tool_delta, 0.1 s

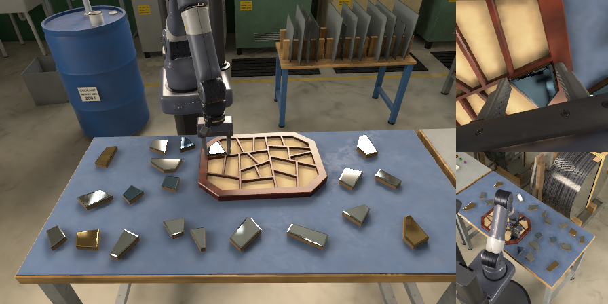R -70 686 863, 0 100 0, -100 0 -1, 66. Base. Camera 722, -3 63 78, 100 5 0

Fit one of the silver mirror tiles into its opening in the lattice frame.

R500500497
